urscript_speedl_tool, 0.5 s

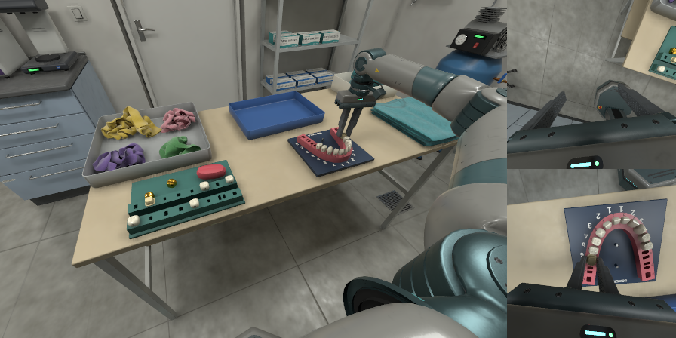R 358 458 680, 0 100 -1, -99 0 -12, 26. L -552 254 65, 0 100 0, 68 0 73, 128. Base. Head -28 44. Camera 518, 0 69 72, 100 0 0

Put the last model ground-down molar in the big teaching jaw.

speedl(in_tool([0.032, 0.074, -0.083, 0.00, 0.00, 0.20]), a=5) # right
rq_move(192) # right
speedl(in_tool([0.000, 0.000, 0.000, 0.00, 0.00, 0.00]), a=5) # left
rq_move(0) # left
set_base([0.000, 0.000, 0.000])
set_head([0.00, 0.00])
